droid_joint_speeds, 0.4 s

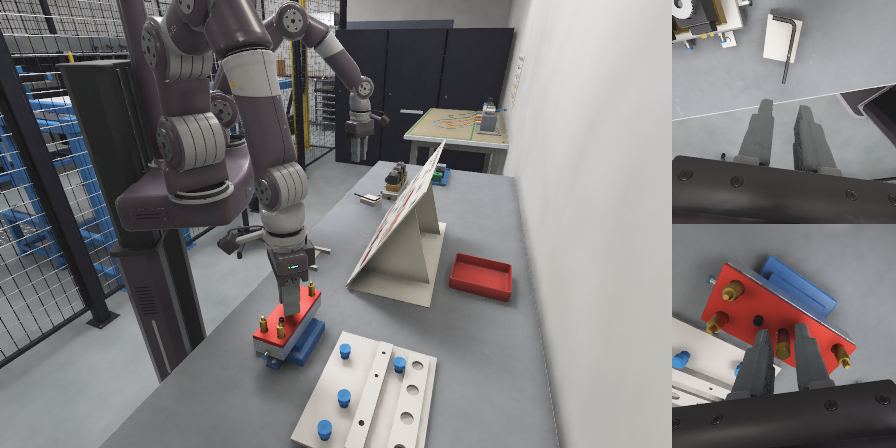R joints 52 5 47 110 -1 18 -64, 232 -407 943, -1 0 -100, -23 97 0, 23. L joints 6 28 19 89 0 43 123, 486 233 1011, 0 0 -100, -78 -63 0, 24. Torso joints 763. Base. Camera 247 -892 1353, 13 88 -47, 99 -14 0

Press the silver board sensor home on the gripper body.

[0.01, -0.05, -0.03, 0.02, 0.00, 0.06, -0.01, 0.75, 0.00, 0.00, 0.00, 0.00, 0.00, 0.00, 0.00, 0.75, 0.000, 0.000, 0.000, 0.000]
